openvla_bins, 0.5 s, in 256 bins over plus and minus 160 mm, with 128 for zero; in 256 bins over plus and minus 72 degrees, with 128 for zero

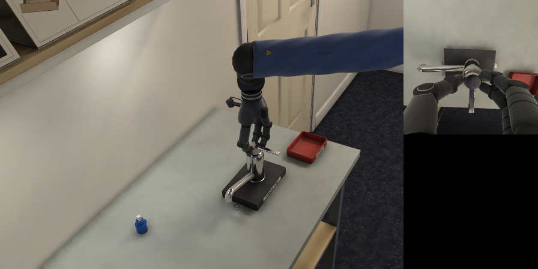R 163 35 1378, 11 80 60, 58 -54 61, 33, tips 0 -26 177, 15 29 178, -15 30 178. Camera 1896, -10 -79 -60

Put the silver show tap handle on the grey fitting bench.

128 124 126 128 128 128 24 128 145 121 128 113 123 128 113 124
